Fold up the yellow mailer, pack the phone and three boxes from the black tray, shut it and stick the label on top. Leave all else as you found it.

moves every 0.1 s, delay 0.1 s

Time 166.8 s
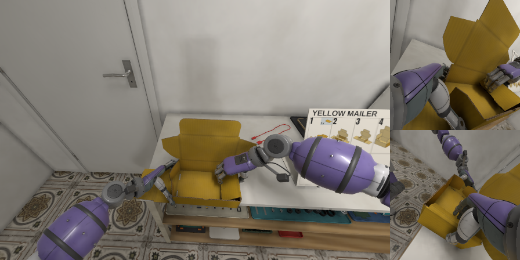C542 R533628322497600504400496506049t514514625i521581625m504577625r488574621e604561267 L486633323588547491487506401096t514532611i521373609m504377614r488380613e412599236

hold
hold
L503501500t500497501i500503502m500503501
L505501501
L507501501
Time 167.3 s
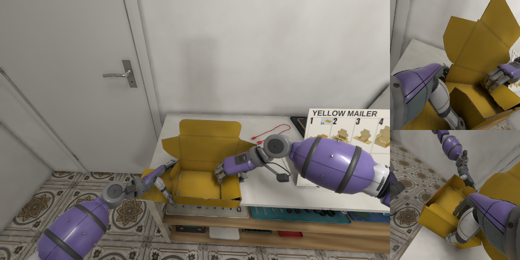C542 R533628322497600504400497506050t515514625i521581625m504577625r488574621e604561267 L486633323588547491487506401096t514533610i521374610m505378615r488380613e412599236

Rt501503499 L507501501t500496503r500501501
hold
Rt501506500 L504500501
Li501502502
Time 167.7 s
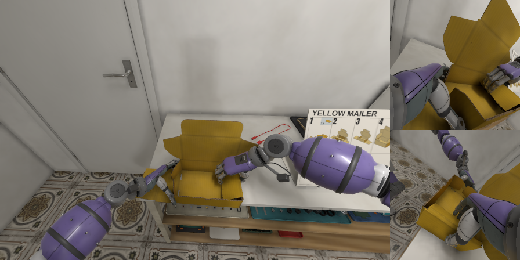C542 R533628322497600504400497506054t514510624i521581625m504577625r488574621e604561267 L487633323588547491487505401096t513533610i521375610m505378615r488380614e413599237

Lt501496503
L502501500
Rt502510499i500499500
Rt502512499i500498500 Li500503501m499502501
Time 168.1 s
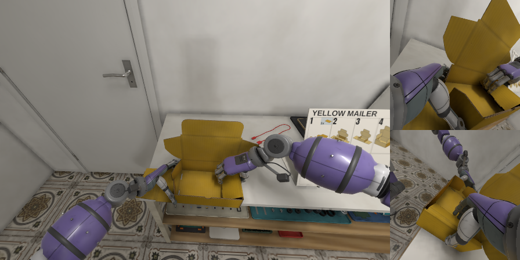C542 R533628322497600504400497506055t514509625i521581625m504577625r488574621e604561267 L487633324588547491487505401096t514532611i521375611m505379615r488380614e413599237

hold
R499501500t502515499i500497500m500499500
R501502500t503529496i500490499m500494499
R503503500499500500500t504543489i499481497m500490498
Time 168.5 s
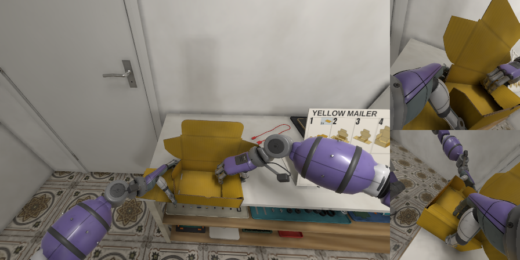C542 R533628322497600504400497506052t514511624i521578625m504577625r488574621e604561267 L487633324588547491487505401096t514531611i521376611m504379615r488380614e413599237

R504504500t506549483i499478495m500486496
R503505500t506542484
R501505500499499501500t507540483i500485495m501490498r500494500 Lt502498501i501502502r500502501
R500505500i500488496m501492499r500491500
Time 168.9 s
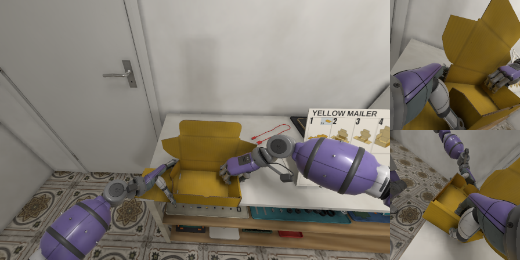C542 R537630322498600503400498506013t514534621i520560622m504564622r488574621e605562266 L486632324588547491487505401096t512532611i520375611m504379615r488380614e412599237

R500505500t506532485i500488496m500492499r500491500
R501506499499499501500i500487495m500494499r500493500 Lt504496503i501504503m501500500
R502508499t505528486i500486494m500494498
R503508499i500485494m500493498
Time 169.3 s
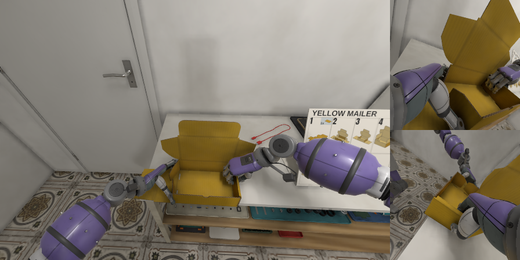C542 R539630322497600503400497505003t514541620i521559622m504560622r488564621e605562266 L487632324588547491487505401096t512534609i520375611m504380616r488381614e413599237

R503508499t505526487
Rt505525487
R502509498i498484493m501492497
hold
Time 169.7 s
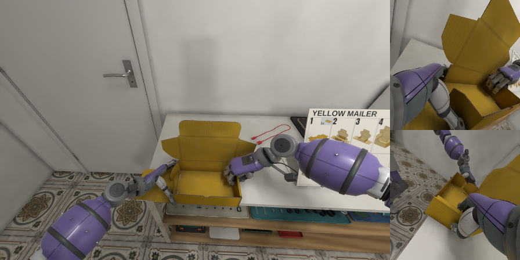C542 R540630323496600503400496505003t515542620i522560623m504560623r488562621e605562266 L487633324588547491487506401096t513533610i520375611m505380616r488381614e413599237

hold
hold
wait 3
R502508499499498499500 L505501497500498500500
R502508499499496499500 L505501493500496500500
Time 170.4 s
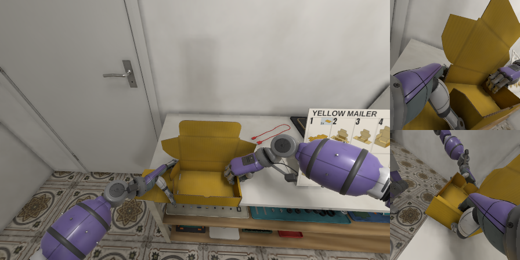C542 R540630322496600503400496504003t514542620i520560623m505560623r488562621e605562266 L487633323588547492488506401096t513533610i520375611m505380616r488382614e413599237

R501508499499495499500t505524488i500483493m500491496 L505501492500495500500
R501508499499496499500 L505501492500495500500
R500508499499498500500
L504501498i500503501m499500500
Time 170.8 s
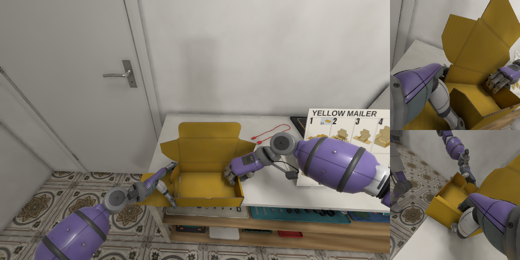C542 R540630323496600502400496499003t514541620i521559623m505560623r488562621e604562267 L487633321588547497493506400096t513533610i521375611m505379616r488382614e411599233

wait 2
L502500500t501498501i500501501
L499500500t500501500i500499500m501500500
L490498498t500501499m501499499r500499499
R500508498 L479496496t500502498i500498498m501498498r500498498
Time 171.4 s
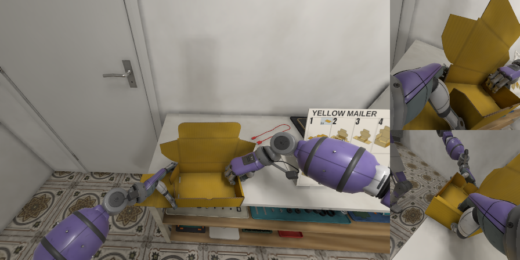C542 R540630323496600502400496498003t514542620i521559623m505560623r488562621e604562267 L487632320588547496493506400096t513534609i520375611m504379616r488381614e410598232

L473494494t500502497i500497498m500497498r500497498e483489490
L475491493t500503497i500496497m500494495r500494495
L482484487t501501498m499493494r500491493
L490480482i501499498r500491493
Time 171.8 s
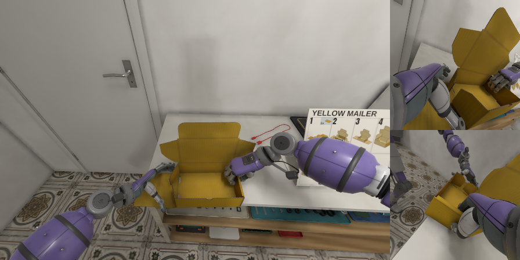C542 R540630323496600502400496498003t514541620i521559623m505560623r488562621e604562266 L476629317588547497494506400096t513537606i520371608m505374612r488377610e403593227

L496486488t501500500m500497498
L499495496t501500500
L500500500i500499500m500499500
Rt505523489m500491496
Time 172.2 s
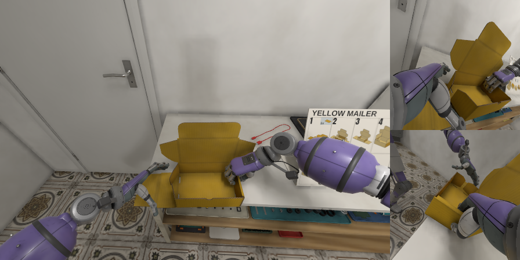C542 R540630323496600502400496498003t514541620i521559623m505560623r488562621e604562266 L475624313588547497494506400096t515537606i521371607m504370608r488369605e399590224

hold
hold
L506485500502499505500t500495506i500506505m500506505r500506505
L513469499505499509500t500489509i500511509m500511509r500512510e484485508
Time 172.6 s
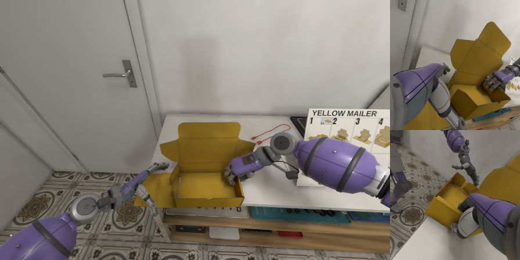C542 R540630323496600502400496498003t514541620i521559623m504560622r488562621e604562266 L475622313587550498494506400096t515536607i521371608m504371609r488370606e397588225

L522468497508499511500t500489509i500513510m500512510r500513510e509509496
L534479496508498514500t500490507i500512509m500512509r500513509e538533489
L542489497509497516500t500493504i500512508m500513508r500513508e553540492
L549493497510497518500i500513507m500513506r500513506e563540497
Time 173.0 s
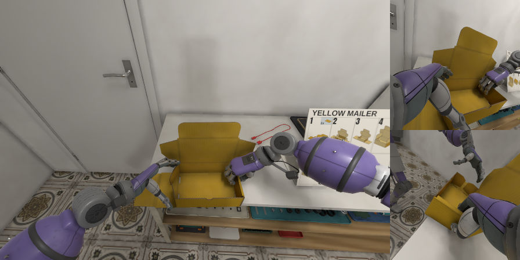C542 R540630323496600502400496498003t514541620i521559623m504560622r488562621e604563267 L489612311575565507494517402096t515523617i521386620m504386622r488387618e409598223

L551496496511497519500t500496502i500514505m500513504r500513503
L549496493511497520500t500495503i500513503m500512502r500512501
L542497491511498520500t500493504m500511500r500512500
L535499489511498520500t500492504i500509500m500512500r500512500e538508500
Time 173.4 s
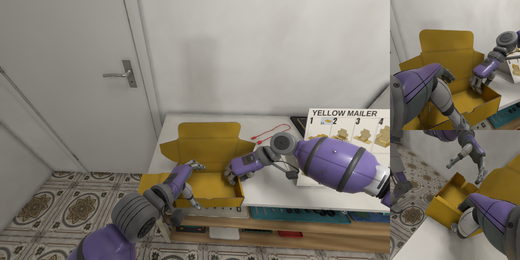C542 R540630322496600502400496498003t514541620i521559623m504560622r488562621e604562266 L508611308553582521491530405096t515516621i521403625m504402626r488403622e436609222

L533499487511497520500t500490504i500512500m500512500r500512500e526504506
L532500486511497519500t500489502i500512500m500512500r500512500e522503510
Rm501490495 L532501486511498519500t500490501i500512500m500512500r500512500e524503511
L530502488510498519500t500490500i500512500m500512500r500512500e529502506
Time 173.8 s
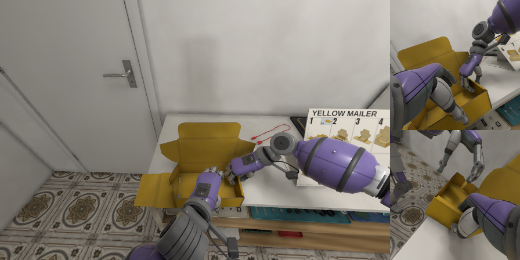C542 R540630323496600502400496498003t514541620i521559623m504560622r488562621e604562267 L522612303527589537484542410071t515503625i521417625m504418625r488419622e447611225

L530503491509498516500t500489500i500512500m500512500r500511500e532500501
L528508496506499510500t500488500i500507500m500505500r500505500e527499500
L523512500503500505500t500489500i500505500m500505500r500504500e518499502
L513509501t500489500i500503500
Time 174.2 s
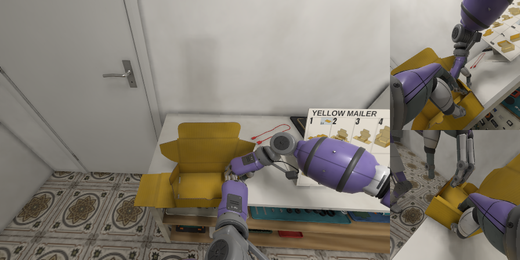C542 R540630323496600502400496498003t514541620i521559623m505559622r488562621e604563267 L533615301511588546479547414047t515490625i521428625m504428625r488429622e459611226

Lt500488500
Lt500496500
Lt501487498i500508498m500504499
L500502501t500497500i500501500m500501500
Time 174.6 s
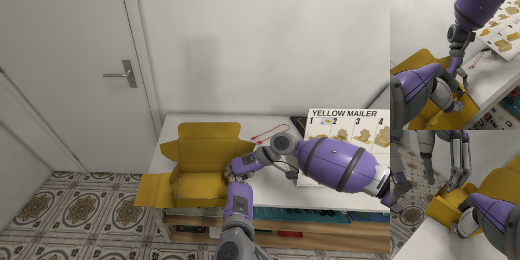C542 R540630323496600502400496498003t514541620i521559623m505559622r488562621e604562267 L534615301511588546478547414036t515481625i521430625m504430625r488430622e459611226

L502506503t500491498i500503499m500502499
Rt504522489i499483492 L502510506t499500501i500496501m500498501
L502508511m500498500
L501505512
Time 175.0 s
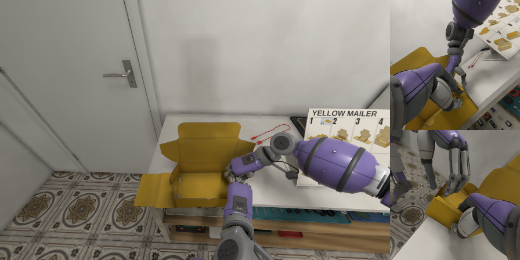C542 R540630322496600502400496498003t514541620i519559622m505559622r488562621e604563267 L535618304511588546478547414029t515475624i521432625m504431625r488430622e460611227

L500506507t500501500
L500508503
L499507502
L499506502499499500500
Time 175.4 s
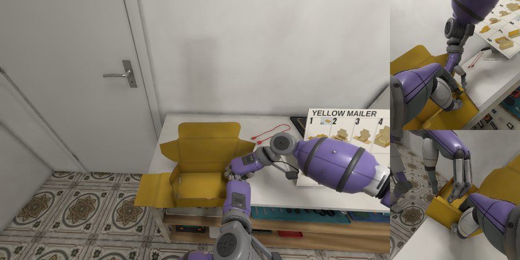C542 R540630323496600502400496498003t514541620i518559622m505559622r488562621e604563267 L535620305512588546479548415031t515477624i521430625m504430625r488430622e459611228

L499506502
hold
Rt504518493i502488495m500492496 L499507502
Rt503510497i502492497m500494497 L498510502
Rt503503500i502496499m499496498 L498513502
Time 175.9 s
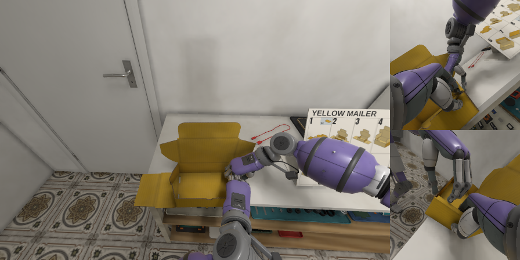C542 R540630323496600502400496498003t514541620i519559622m505559622r488562621e604563267 L535620305513588546479548415031t515477624i521430625m504430625r488430622e459611228

Rt502500501i500499500m499498499 L497515502t501498499
Rt502500501i500501501m500499500 L497516502t501498500
Rt501502500i500498500m500498501r500497500 L497517502
Rt500502500i500498500m500499501 L498518503i500501500r500502500
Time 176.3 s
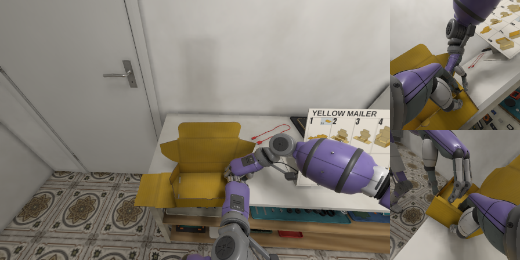C542 R540632322496600502400496498007t515538622i520560623m504559622r488562621e604563267 L535621305514587548480550416032t516475624i521427625m504430625r488430622e458611227

Rt500501500r500497500 L497519503t500495499i499506499m500501500r500504500
Rm500498500 L497519503t500494499
hold
Ri500499500 L497518504m500501500
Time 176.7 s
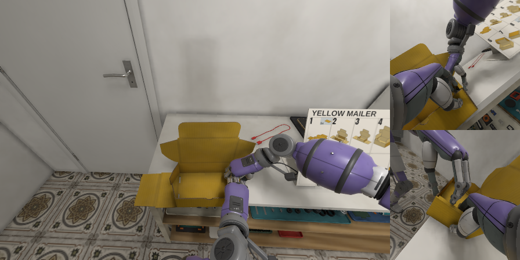C542 R540632322496600502400496498007t515537623i520559623m504560623r488560622e604563267 L535622305515586549480551416032t516473624i521422625m504431625r488434622e458611227

hold
Rt500501500
hold
Rr499500500
Rt500501500m500499500r499500500 L497513503t500497499m500499500r500499500
Rt500501500i500499500r501500500 L498500497t499504500i499505500m500495500r500494501e503500503
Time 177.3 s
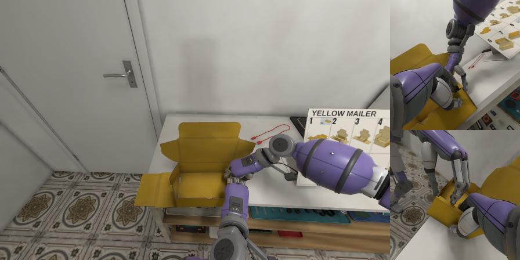C542 R540632322496600502400496498007t514537623i520560624m504559624r487560622e604563267 L535622305515586549480551416031t516473624i521422625m504432625r488434622e457611226

Rt500499500i500501500m500501500r501501500 L498486492t499514500i499498500m500487500r500487501
Rt500498500i500502500m500502500r501502500 L499474488t499519501i500493500m500485500r500484500
R500498500t500497500i500503500m500503500r500503500 L493473485500499501500r500487499
R499493500t500497500i500503500m500503500r500503500 L477487485506498500500t500508500r500492499
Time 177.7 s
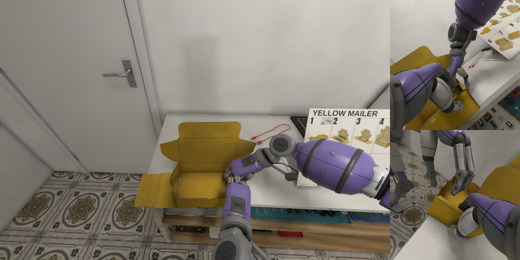C542 R540632322496600501400496498010t514536623i520561624m504561624r488561622e604563266 L533614300512588546479548415053t515486624i521418625m504418625r488420622e459611224

R499484499t500491501i500508501m500507501r500509500e505490501 L461503486510497498500m500498500
R499473498t500485501i500514501m500513501r500511500e508484500 L452511487512497497500e440495479
R498466497t501480501i500519501m500517501r500516500 L449514487513497497500e437488479
R494467497500503500500t501484500m500514500r500513500 L449515487514496497500e440483480
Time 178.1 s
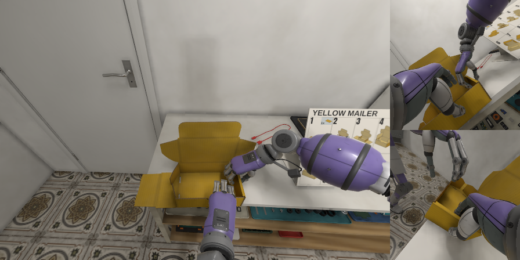C542 R540623321496600502400496498033t514524624i521572625m504572625r488572622e607557266 L516615295512580559484560422061t515491624i521415626m504415625r488415622e436608215

R488475496499507499500i500507500m500508500r500509500 L450516488514496498500e445480484
R477484495497513499500 L449518489513497498500e448477491
R473492496497516499500t500498500 L455518492511498498500
R483498498498510500500 L475511496507499499500
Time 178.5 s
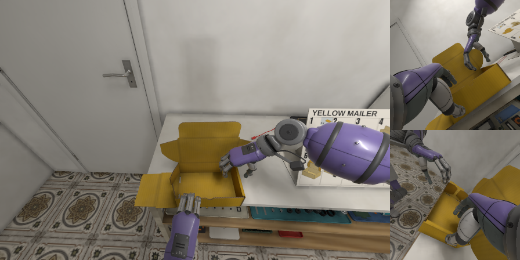C542 R533614319498600500401498512056t515512624i521583625m504582625r488583622e607554267 L495621290512566574490575435061t515491624i521415626m504415625r488414621e414599210

R495500499 L492504499
hold
hold
R489503497499509499500 L482496509490502494500t500495500i500504500m500504500r500504500
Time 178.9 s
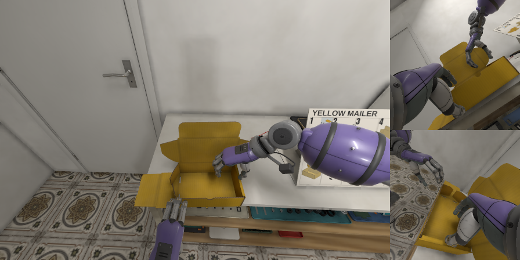C542 R530613319498600499402498518057t515511624i521583625m504582625r488583622e607554267 L490623290512563577491578438061t515491624i521415626m504415625r488414621e412598210

R479508495498517499500 L464492517481504487500t500494500i500505500m500505500r500505500
R480516495499515499500 L457490520478505484500i500505500m500505500r500505500
R488526495499510500500 L458491521478504484500t500496500i500505500m500505500r500505500e447452530
R495533497499505500500 L466494522478504484500t500496500i500503500m500501500e455450535
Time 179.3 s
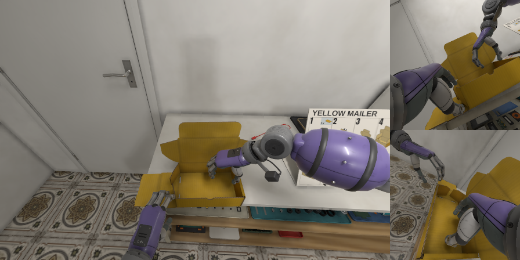C542 R523618317499600497407500536057t515511624i521583625m504582625r488583622e605557268 L477620296529577557499560420051t515486624i521420626m504420625r488420622e392582219

R500537499 L474499523478504484500t501482497i499510498m500505499
R501532501 L481503526478504484500t500499500i500501500m500501500
R500524501 L486506528478504484500t501488498i500507499m500506499
R500518501 L488508528479504485500t499508502i500496501m500500501
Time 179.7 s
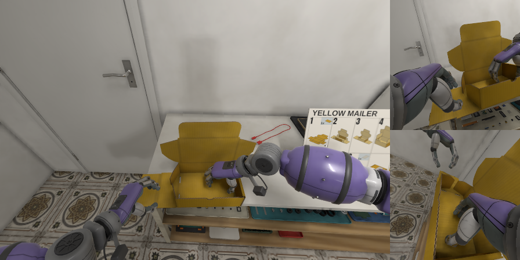C542 R523632317499600496408501539057t515511624i521583625m504582625r488583622e602563268 L467620305551581528505530405037t515477623i521426625m504424625r488422622e382566233

R499516500 L490510527479504485500t500506501
R500510499 L497511524483503488500
R501510499m500503501 L506513520489502492500m500499500
Ri501501501 L517517514494501496500
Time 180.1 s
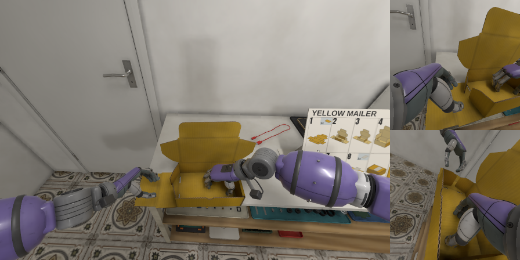C542 R522635318498600497408500539056t515509624i521582625m504580624r488583622e601564269 L465624316568574504503503400043t515482625i521424626m504424626r488422622e382562245

Rt500502501i501502501m500504502 L524517509
Rt500503501m500505502 L526512506
Rm500505502 L525506504
Rt499504500i500503500m500506502 L524502503e512516508
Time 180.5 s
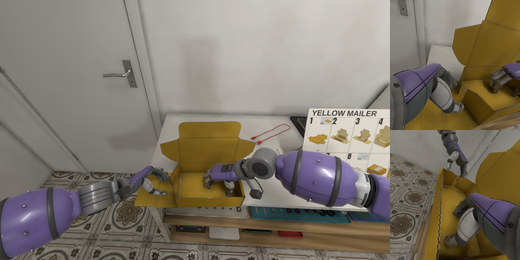C542 R522635318498600497408500539056t516509625i521581626m504580625r488583622e601564269 L475630319569572501502499400044t515483624i521424626m504424625r488422622e388572250

L524501502e512514508
Ri500504500m499507502 L525501501e514515507
Rt499504500 L523501501
Rm499507502 L515501501i501499500
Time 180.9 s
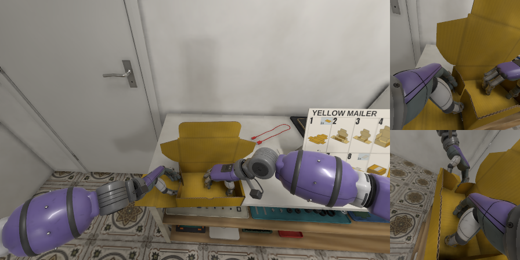C542 R522635318498600497408500539057t516510624i521582625m504581625r488583622e601564269 L486630319569572501502500400044t515483624i521424626m504424625r488422622e394578253

Rt499505500m499508502
L501500501
Rm500509502
Rt498505500
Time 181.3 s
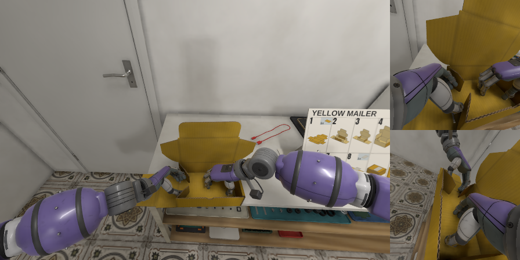C542 R522635318499600497408500539057t515510624i521583625m504581625r488583622e601564269 L488631319569572501502500400044t515483624i521423625m504424625r488422622e395579253

hold
Rt498506500m500510502 L502501501t501507500i500494500m500495500r500495500
L506501501t501514500i500487500m500489500r500490500
Rm499510503 L509501501t501522499i500479499m500484500r500485500
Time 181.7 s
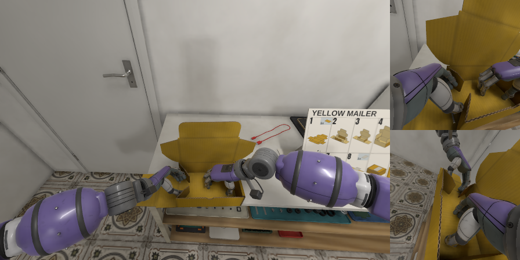C542 R522635318499600497408500539057t515510624i521584625m504581625r488583622e601564269 L489631319569572501502500400049t515485624i521421625m504421625r488420622e395580253

Ri500501500 L510502501t501526498i500475498m500484500r500484500
Rm499510503 L510502501t501522497i500479497
Ri500499500 L510501501t501515497i500486497
Rt498506500m500511503 L508501501i501494498
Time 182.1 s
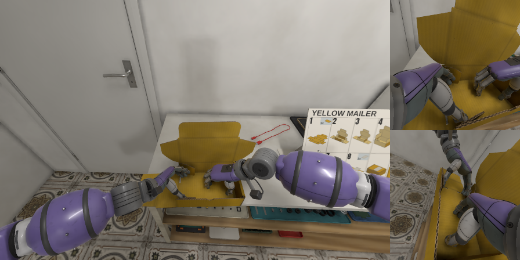C542 R522635318498600498408500539058t515510624i521584626m504581625r488583622e601564269 L493631320569572501502500400093t514508624i521396624m504404625r488403622e398582254

Ri500498500m500512503 Lt502499500i501493497m500501500
Lt502476503i500508502m500506500
Rt498507500 Lt503457500i500519504m500512500
Rm499513503 Lt503452495i499526505m500512499
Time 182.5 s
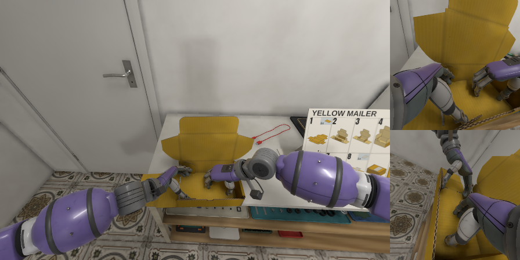C542 R522635318498600498408499539057t515511625i521583626m504582625r488583622e601564269 L494631319569572501502500400079t515496626i521397624m504407625r488402622e399583255

Lt502473495i500520503m500506499
Rm499513502 Lt500500499i500511500m500499500
Rt498506499 Lt499520504i500499499m500494501
Lt498528505i500491499m500491501
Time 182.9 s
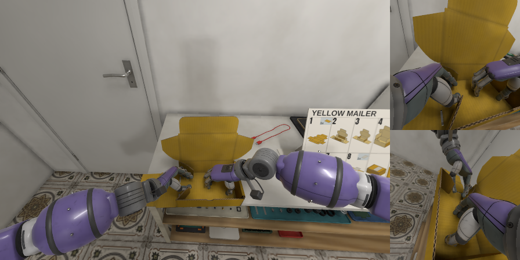C542 R522635318498600498408499539056t515511625i521583626m504582625r488583622e601564269 L494631319569572501502500400031t517464623i520422628m504415625r488402622e399583255

Lt499528502i500486499m500491500
Lt499521500i501488499m500492500
Rm500514502 L500501503t500513499
hold
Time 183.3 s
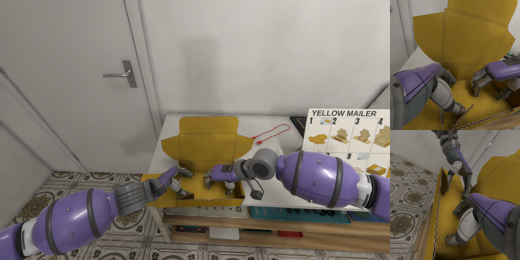C542 R522635318498600498408499539055t515512624i521583626m504582625r488583622e601564268 L494631319569572501502500400072t515494626i521407627m504406626r488402622e399583255

Lt500505499
Rt498504500 Lt500504499i500499499
Lt500504499
Rt498503501
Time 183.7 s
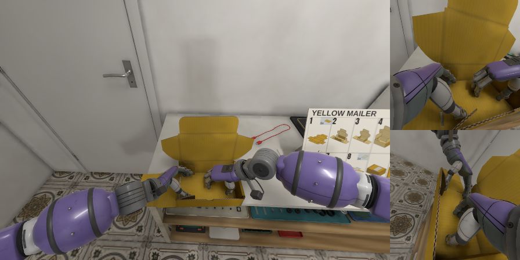C542 R522635318498600498408499539055t515512624i521583626m504582625r488583622e601564268 L494631320569572501502500400078t515499625i521405626m504405626r488402622e399583255

Rm499514503 Lt500503500i500499500
Li500499500m500497500
Rt499502500 L498500501t500486499i500514500m500511499r500512500
L488499501t501471497i499522499m500515498
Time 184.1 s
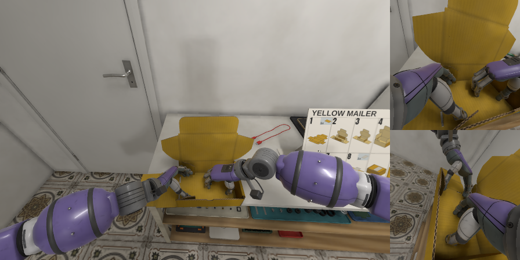C542 R522635318498600498408499539056t515512625i521583626m504583625r488583622e601564269 L494631320569572501502500400081t515500625i521404626m504405626r488402622e399583255

L478498501t502458492i499528497m500518498r500510500
L472498500t503459488i499524496m500514498
Rt499501500 L470496499t502481494i500510498m500506499
L468492498t498528505i501485502m500494501r500504500
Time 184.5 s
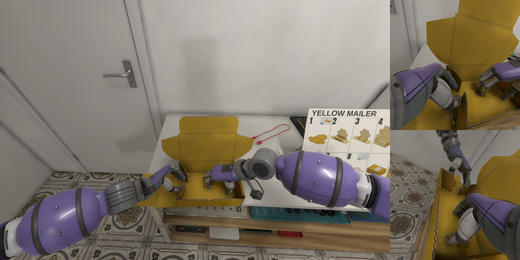C542 R522635318498600498408499539056t515512625i521583626m504583625r488583622e601564269 L485630319569572501502500400008t517454617i520437623m504426623r488414622e392576252

Rm499513502 L465489498500500500500t497540509i501477503m500488502r500500499
Rt499501499 L466490494503499502500r500499500
L470492489506498504500r500498500e483479479
L477495482511498508500t500504500
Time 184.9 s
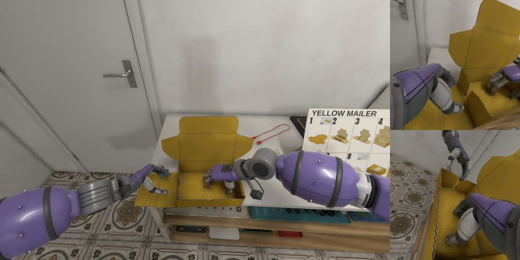C542 R522635318498600498408499539056t515512624i521583626m504583625r488583622e601564268 L470625317567574505503503400059t515490625i521416625m504416625r488415621e383565244

Rt499501500 L482498477516497512500
L483500473520496515500
L482501471521495516500
L483503473522495515500
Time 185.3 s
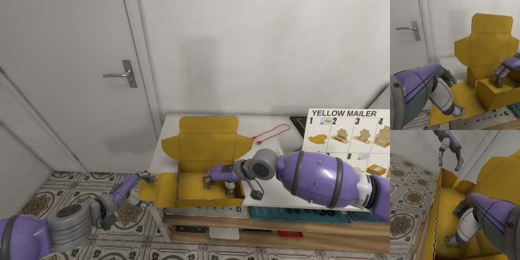C542 R522635318498600498408499539056t515511624i521583626m504583625r488583622e601564268 L461624307552581526505528404062t515492624i521415625m504415625r488414622e381565228

L485506474523494514500e510514453
L489513478523493512500e520524452
Rt500500501 L493521482524493510500e529532455
L496526484525493509500e533534466
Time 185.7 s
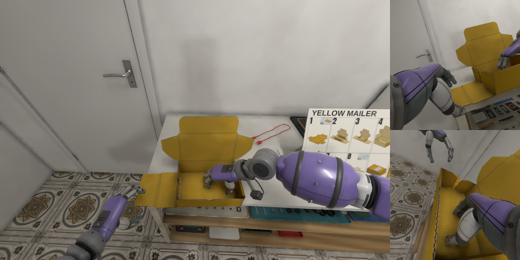C542 R522635318498600498408499539056t515511624i521583626m504583625r488583622e601564268 L455627298533575557504559420062t515492624i521415625m504415625r488414622e389574208

Rm500513502 L498527484525494508500
L499525485525495508500
L498525485524495508500
R501511498 L497527490522495507500
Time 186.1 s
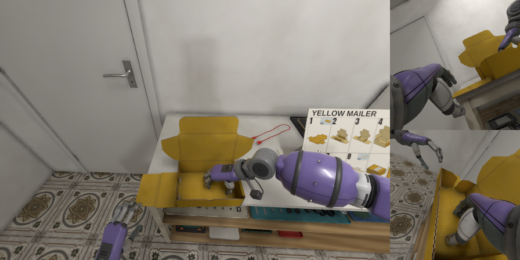C542 R522635318498600498408499539056t515512625i521583626m504583625r488583622e601564269 L453638291518551584501585448062t515492624i521415625m504415625r488414622e402588203

L497528498518496506500
L496531506512497503500
Rt499499500 L495533513507499501500
L495527519504500500500
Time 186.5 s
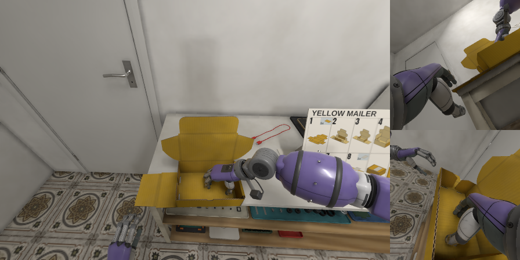C542 R522635318498600498408499539056t515512625i521583626m504583625r488583622e601564269 L451649291511530595497595470062t515492624i521415625m504415625r488414622e416600210

L497518523502500500500
L498510524501499500500
Rm499513502 L499504524
Rt499498500 L499499517500500500500
